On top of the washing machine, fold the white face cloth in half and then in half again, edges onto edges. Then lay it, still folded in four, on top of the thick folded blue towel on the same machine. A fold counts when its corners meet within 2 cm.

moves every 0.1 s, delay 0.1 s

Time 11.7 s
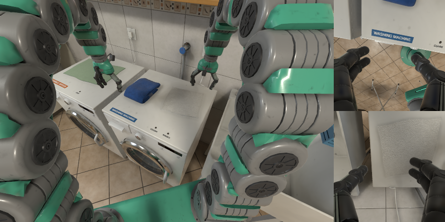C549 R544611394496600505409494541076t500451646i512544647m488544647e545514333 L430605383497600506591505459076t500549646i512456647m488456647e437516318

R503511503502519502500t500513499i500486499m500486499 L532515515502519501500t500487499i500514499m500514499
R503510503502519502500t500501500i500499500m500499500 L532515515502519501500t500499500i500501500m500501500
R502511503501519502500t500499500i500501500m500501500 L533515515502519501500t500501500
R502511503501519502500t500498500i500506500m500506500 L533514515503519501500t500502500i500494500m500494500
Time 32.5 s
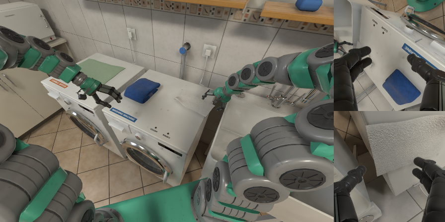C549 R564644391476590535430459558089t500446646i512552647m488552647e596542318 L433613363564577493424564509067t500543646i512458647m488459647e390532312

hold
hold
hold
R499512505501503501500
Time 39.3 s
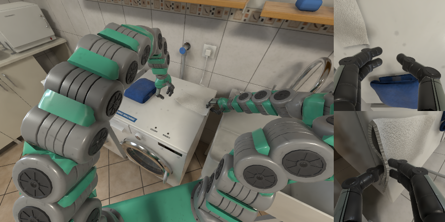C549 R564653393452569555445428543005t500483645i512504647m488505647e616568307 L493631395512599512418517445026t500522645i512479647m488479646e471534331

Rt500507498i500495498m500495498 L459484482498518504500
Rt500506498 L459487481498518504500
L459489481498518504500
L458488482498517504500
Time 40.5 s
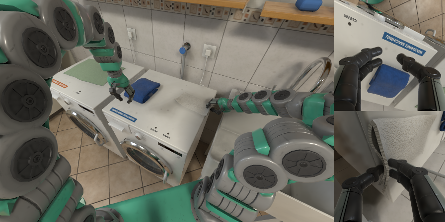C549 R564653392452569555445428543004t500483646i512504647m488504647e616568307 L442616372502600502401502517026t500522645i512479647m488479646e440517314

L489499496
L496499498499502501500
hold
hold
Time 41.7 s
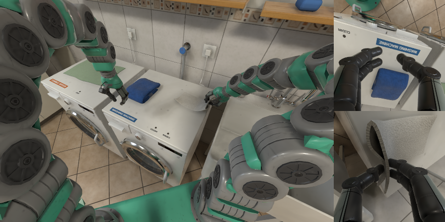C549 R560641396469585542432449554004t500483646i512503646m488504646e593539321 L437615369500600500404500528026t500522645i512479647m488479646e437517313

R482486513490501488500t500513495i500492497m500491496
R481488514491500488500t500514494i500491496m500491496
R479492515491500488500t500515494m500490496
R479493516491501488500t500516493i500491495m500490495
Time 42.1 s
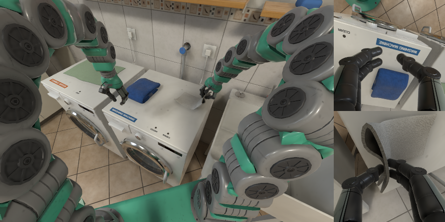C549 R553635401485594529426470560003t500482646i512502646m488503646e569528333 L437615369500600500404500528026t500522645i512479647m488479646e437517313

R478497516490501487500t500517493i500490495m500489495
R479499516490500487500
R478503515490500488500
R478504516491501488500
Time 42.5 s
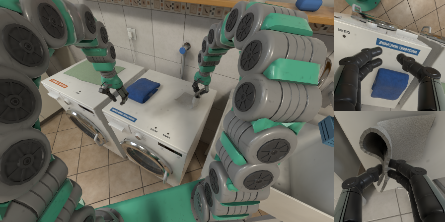C549 R545634407503599515423493563003t500482646i512502646m488502646e546527346 L437615369500600500404500528026t500522645i512479647m488479646e437517313

R479508516491501488500
R480509515491500488500
R480511514491500488500
R481513513491500488500
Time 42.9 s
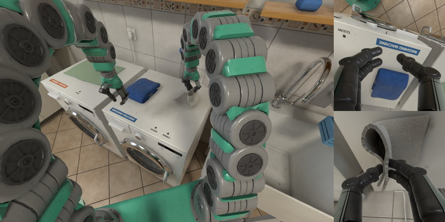C549 R536636414520598501424515563003t500482646i512501645m488502645e527534359 L437616369500600500404500528026t500522645i512479647m488479646e437517313

R483516513490500488500
R484517513491500488500
R486517512491501488500
R487518510490501488500
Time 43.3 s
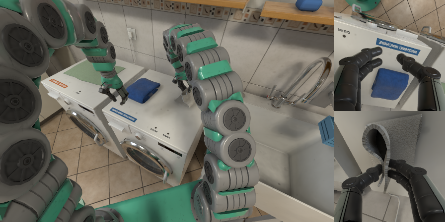C549 R529641419536592487428536560003t500482646i512501645m488502645e512548372 L437615369500600500404500528026t500522645i512479647m488479646e437517313

R490516508490500488500
R493514507491500488500
R495512505492500490500
R497509503493500492500e481530514
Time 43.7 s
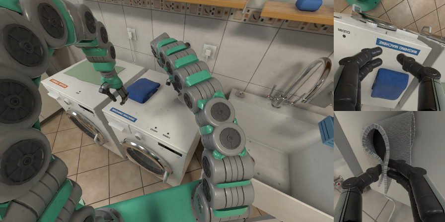C549 R524647422551582474437556553003t500482646i512501645m488502645e503566384 L437615369500600500404500528026t500522645i512479647m488479646e437517313

R500504502496500495500e485515508
hold
R502500500
hold
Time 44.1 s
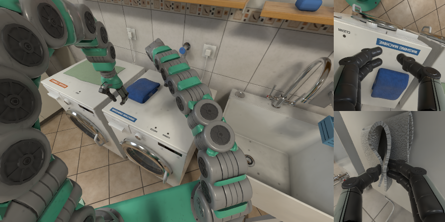C549 R523650423557576469441564550003t500482646i512501645m488502645e497575388 L437615369500600500404500528026t500522645i512479647m488479646e437517313

R501500500 L500500500
R501500500
hold
R501500500
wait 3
R498497500500499500500
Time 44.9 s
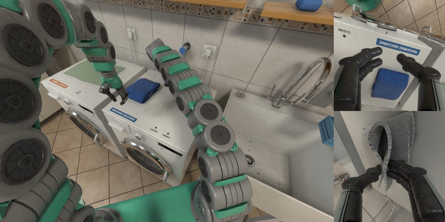C549 R524650423557576469441564550003t500482646i512501645m488502645e497574388 L437615369500600500404500528026t500522645i512479647m488479646e437517313

R495493500500498500500
R493495501500497500500
R492500501500497500500
R493505501500497500500
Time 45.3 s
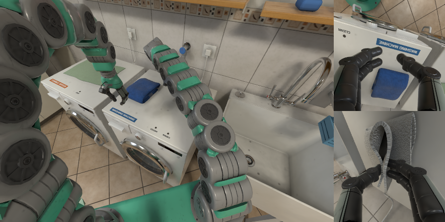C549 R521648423558576471440564548003t500482646i512501645m488502645e496573387 L437615369500600500404500528026t500522645i512479647m488479646e437517313

R495508501
R498506500500499500500
hold
hold
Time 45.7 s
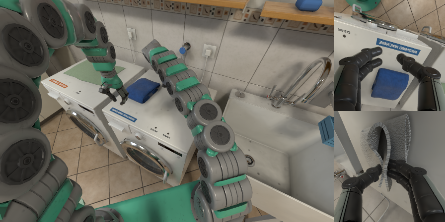C549 R520650423559576473439564546003t500482646i512501645m488502646e494575386 L437615369500600500404500528026t500522645i512479647m488479646e437517313

hold
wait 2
R499500501
hold
hold
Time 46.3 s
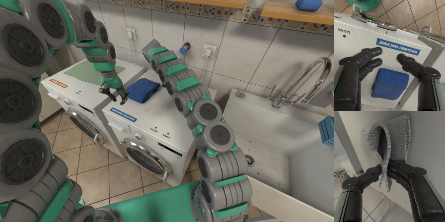C549 R519650423559576473439564546003t500482646i512501645m488502646e494575386 L437615369500600500404500528026t500522645i512479647m488479646e437517313

hold
Rt500515493i500493496m500493496
R501500499t500507496i500505499m500504499
R501499499t500497499i500517501m500516501
R501499499t500494499i500520501m500519501
R501499499t500492500i500519501m500519501
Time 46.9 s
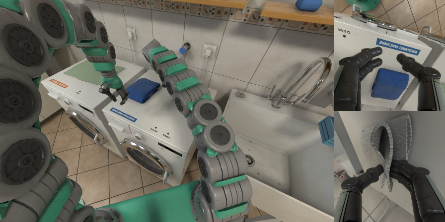C549 R520650423559576473439564546008t500483645i512507645m488508645e494574386 L437615369500600500404500528026t500522645i512479647m488479646e437517313

R501499499t500495501i500510501m500510501
R501499500m500503501
R501499500
Rm500499500
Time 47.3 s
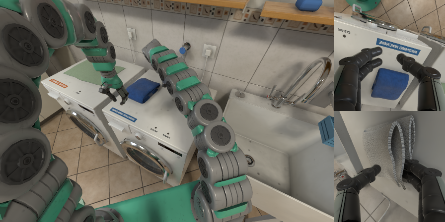C549 R520649423559576473439564546031t500475646i512522646m488524647e495574386 L437615369500600500404500528026t500522645i512479647m488479646e437517313

hold
R496500503501500501500
R492500505502500503500
R488500508503500505500
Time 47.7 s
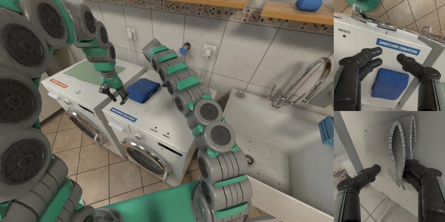C549 R520649423558577473438563547031t500475646i512523647m488523647e495573386 L437615369500600500404500528026t500522645i512479647m488479646e437517313

R486499509504500506500
R484498510504500506500
R483497511504500506500
R482495512505500507500i500499500
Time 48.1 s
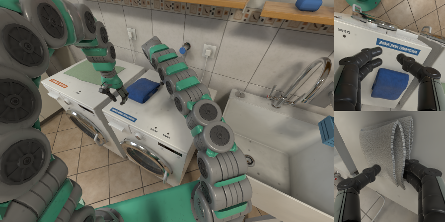C549 R514649427552582477434556550031t500475646i512523647m488523647e494573386 L437615369500600500404500528026t500522645i512479647m488479646e437517313

R482492512506500508500i500499500
R484488510507500510500
R487483507508499513500t500498500i500502500m500503500
R494475494506498512500t500493500i500508500m500508500
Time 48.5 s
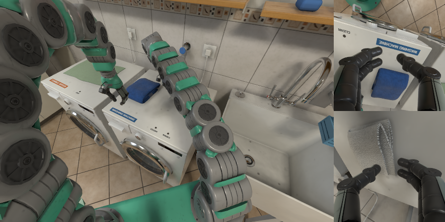C549 R506646432542589484428544554030t500475646i512523647m488523647e495569385 L437615369500600500404500528026t500522645i512479647m488479646e437517313

R499469481504497510500t500487500i500514500m500513500
R504475471502497509500t500484500i500517500m500517500
R508484467501497509500
R510492465501496509500
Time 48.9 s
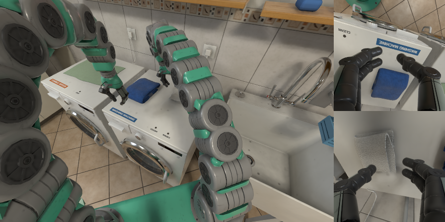C549 R505636426529595492420529553054t500464646i512535647m488534647e502549374 L437615369500600500404500528026t500522645i512479647m488479646e437517313

R511496462501495509500
R513500459502495510500
R513505461502496511500e540477469
R511509466501495512500e541485475
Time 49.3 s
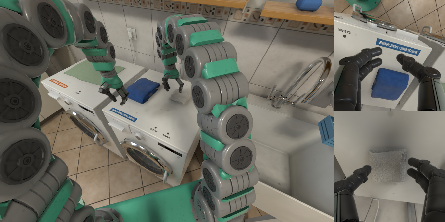C549 R509634410516599497414516548067t500457646i512542647m488542647e513534359 L437615369500600500404500528026t500522645i512479647m488479646e437517313

R507513476501495511500e534495485
R506512486501497508500e526500493
R502508494
hold
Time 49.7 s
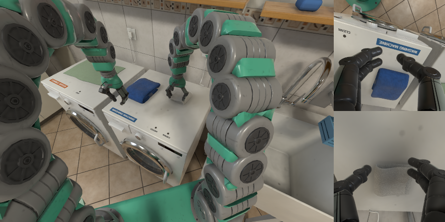C549 R512639399501600500410501543068t500457646i512542647m488542647e527531351 L437615369500600500404500528026t500522645i512479647m488479646e437517313

hold
hold
hold
R500502501
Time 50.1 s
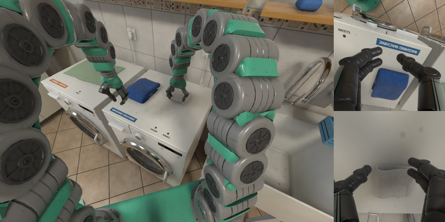C549 R512640399500600500410501543068t500457646i512542647m488542647e528531351 L437615369500600500404500528026t500522645i512479647m488479646e437517313

R497513503500499500500
R493526506500498501500
R493533506500497501500
R495532506
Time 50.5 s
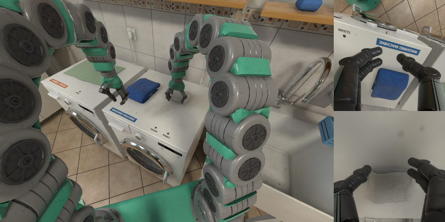C549 R511647401500600500409500541068t500457646i512542647m488542647e527535354 L437615369500600500404500528026t500522645i512479647m488479646e437517313

R499520511501504500500
R501507517501511500500
R500501518501516500500
R497500515501518500500
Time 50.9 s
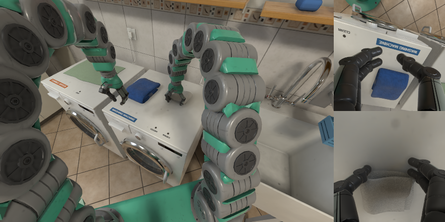C549 R510653406500600500413500550068t500457646i512542647m488542647e525541361 L437615369500600500404500528026t500522645i512479647m488479646e437517313

R497501512500518500500
R498501512500518500500
R499500513500519500500
R500499514500519500500
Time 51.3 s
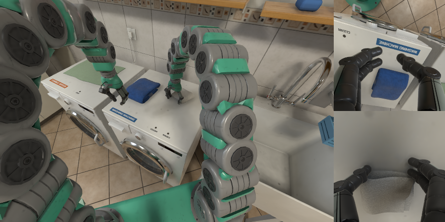C549 R509654412500600500430500571068t500457646i512542647m488542647e522543364 L437615369500600500404500528026t500522645i512479647m488479646e437517313

R502500514501519500500
R503501514501519500500
R505501514500518500500
R506500514500518500500
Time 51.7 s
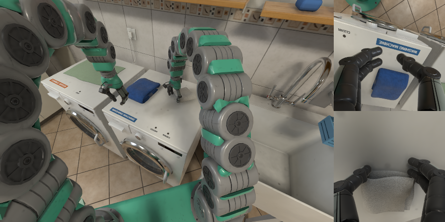C549 R510654418500600500452500588068t500457646i512542647m488542647e522545368 L437615369500600500404500528026t500522645i512479647m488479646e437517313

R509500514501518500500
R511500513500518500500
R514500512500518500500
R517500512500518500500
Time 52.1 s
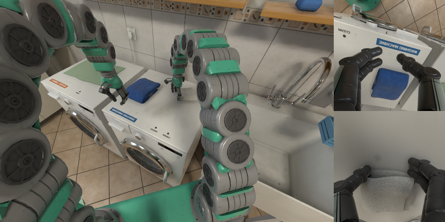C549 R514654423500600499477501597068t500457646i512542647m488542647e524548372 L437615369500600500404500528026t500522645i512479647m488479646e437517313

R521500511501519500500
R526500509501518500500
R530500506500517500500
R532501503500516500500
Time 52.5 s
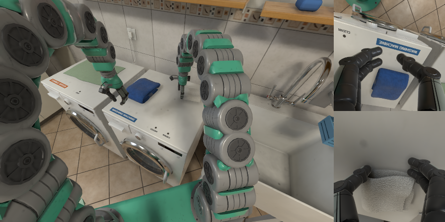C549 R524653427499600500503500600068t500457646i512542647m488542647e529549375 L437615369500600500404500528026t500522645i512479647m488479646e437517313

R533501500500514500500
R533500497500512499500
R533500495500511499500
R532500494500510500500
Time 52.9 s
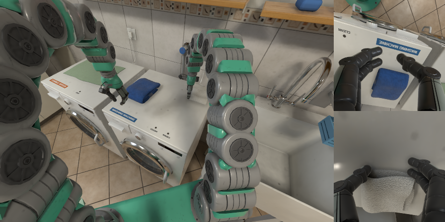C549 R538654427500600500523500597068t500457646i512542647m488542647e539549375 L437615369500600500404500528026t500522645i512479647m488479646e437517313

R529500493500508500500
R525499492500506500500
R520499493500505500500
R514499494t500497500i500503500m500503500
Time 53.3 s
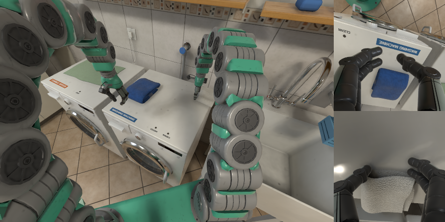C549 R549654424499600501534500594068t500457646i512542647m488542647e548547373 L437615369500600500404500528026t500522645i512479647m488479646e437517313

R506494497499496499500t500491500i500508500m500508500
R501488499500490499500t500486500i500514500m500513500
R500483500500486500500t500487500i500513500m500513500
R501480500500483500500
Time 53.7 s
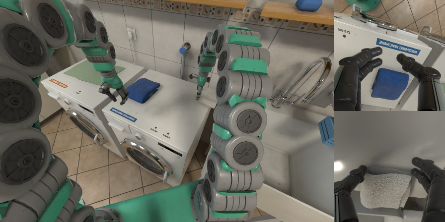C549 R552650423500600501527499596088t500447646i512552647m488552647e550545371 L437615369500600500404500528026t500522645i512479647m488479646e437517313

R502479500500481500500
R504480499500481500500
R507480497499482500500
R509481496499482500500
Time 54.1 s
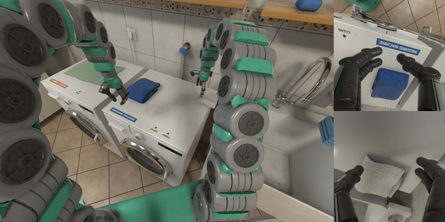C549 R553642422500600501500499600099t500442646i512557647m488557647e552540368 L437615369500600500404500528026t500522645i512479647m488479646e437517313

R511481497500481500500
R512483496501482500500
R514485494501482501500
R516487493502483502500
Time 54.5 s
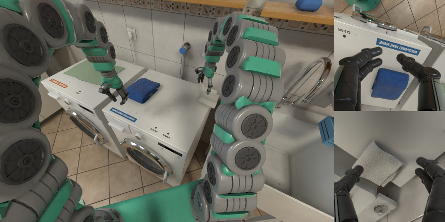C549 R558634420499600501473499596099t500442646i512557647m488558647e555536364 L437615369500600500404500528026t500522645i512479647m488479646e437517313

R518489492505484504500
R520493491507484505500
R520498491507484506500
R520503491507485506500
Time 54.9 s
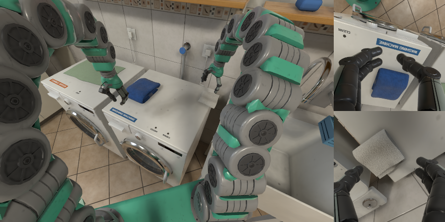C549 R566630417492599508451489586099t500442646i512557647m488558647e565532356 L437615369500600500404500528026t500522645i512479647m488479646e437517313

R518509492507485507500
R516513493508484507500
R512517495508484507500
R508519496507485506500
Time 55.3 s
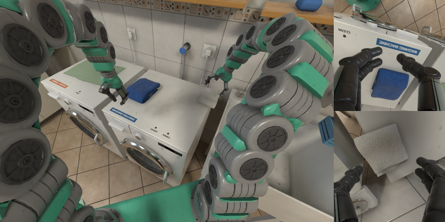C549 R573634414480597516434475571099t500442646i512557647m488558647e581536348 L437615369500600500404500528026t500522645i512479647m488479646e437517313

R505519497507485506500
R504518498508485506500
R503514499507487506500
R501510500505489504500
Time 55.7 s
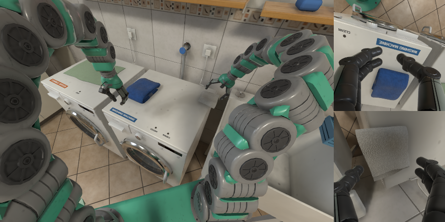C549 R574642413467592520424462552099t500442646i512557647m488558647e593545344 L437615369500600500404500528026t500522645i512479647m488479646e437517313

R501506500503494502500
hold
hold
R500500500500500500500
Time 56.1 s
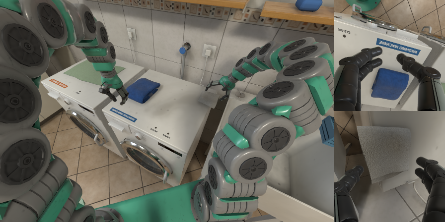C549 R575644413463591521421458545099t500442646i512557647m488558647e597549343 L437615369500600500404500528026t500522645i512479647m488479646e437517313

R500502500
R501511500500500501500
R501521500501500502500
R500525500502500503500
R499523500502500504500
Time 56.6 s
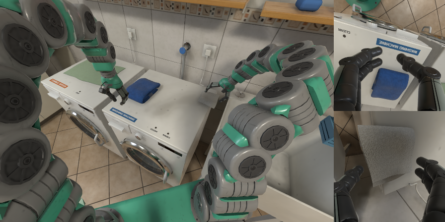C549 R575648413462590521422456544099t500442646i512557647m488558647e598553344 L437615369500600500404500528026t500522645i512479647m488479646e437517313

R496518501503500505500
R493512504504500505500
R490504506504500506500e505509500
R489499506504500507500t500503500i500498500m500499500e504504502
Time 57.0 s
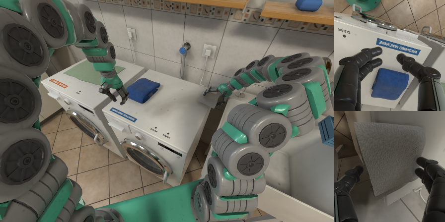C549 R573656414456586525425449542099t500442646i512557647m488558647e601561344 L437615369500600500404500528026t500522645i512479647m488479646e437517313

R493498504504500506500t500509500i500493500m500493500e505503500
R497498501503500505500t500512500i500489500m500489500e506503497
R500498499502500504500i500489500m500489500e506503497
R501499499501500504500t500506500i500489500m500489500e506502497
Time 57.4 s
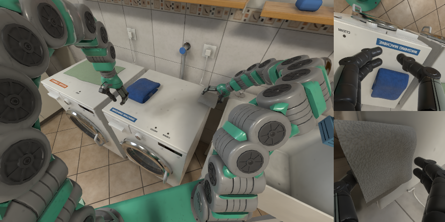C549 R570655416449581529429441539086t500449646i512551647m488552647e603563344 L437615369500600500404500528026t500522645i512479647m488479646e437517313

R502499499502500503500t500498500i500489500m500489500
R503499499502500503500t500491500i500488500m500489500
R503498498502500503500i500488500m500488500
R503499498501500504500i500488500m500488500e507502497
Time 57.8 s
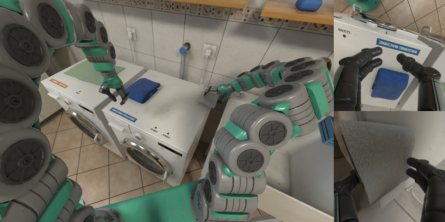C549 R571655415445577531432437537072t500450646i512538647m488539647e606564342 L437615369500600500404500528026t500522645i512479647m488479646e437517313

R503499498501500503500i500488499m500487499
R504499498502500503500i500487499m500487499
R504498499502500503500t500503500i500491500m500491500
R504499498502500504500t500511499i500498499m500498499
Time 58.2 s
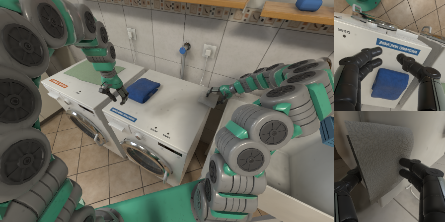C549 R572654415441574533435433536064t500444646i512524646m488524647e609565341 L437615369500600500404500528026t500522645i512479647m488479646e437517313

R503500498502500503500t500507499i500499500m500499500e506503498
R502499498501500503500t500509500i500496500m500495500e506501499
R502499498501500502500t500511500i500496500m500496500
R502499499t500513500i500496500m500496500
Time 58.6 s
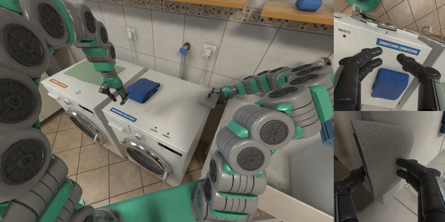C549 R573654414438570535439429534051t500452645i512520646m488520646e611567339 L437615369500600500404500528026t500522645i512479647m488479646e437517313

R502499499500500501500t500512500
R502500499t500512500
R502500499t500512500
R502500499t500512500
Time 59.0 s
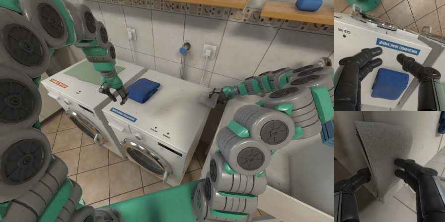C549 R574654413437569535440428534033t500467646i512517646m488517647e612567338 L437615369500600500404500528026t500522645i512479647m488479646e437517313

R502499499t500512500
Rt500505499i500494499m500494499
R501500499t500504498i500493499m500492499
R501500499t500504498i500492499
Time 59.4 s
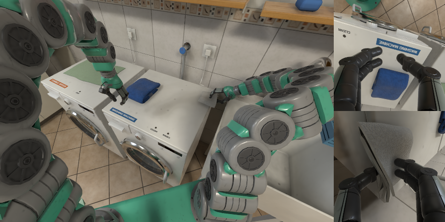C549 R575653413437569535440428534022t500477646i512516646m488516647e613567338 L437615369500600500404500528026t500522645i512479647m488479646e437517313

R502500499t500505498m500493498
Rt500506498i500494498m500493498
R501500499t500507498i500493498m500493498
R501500499t500507498i500493497m500492497
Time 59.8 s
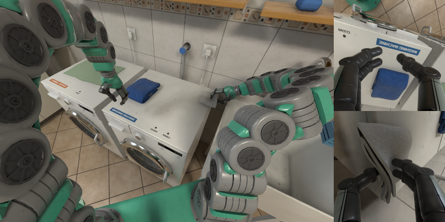C549 R575653413437569535440428534016t500479645i512512647m488512647e613567338 L437615369500600500404500528026t500522645i512479647m488479646e437517313

Rt500508498i500492497m500492497
R501500500i500492497m500491497
Rt500509497i500491497m500490497
Rt500509497i500490496m500490496
R500501500t500510497i500489496m500489496
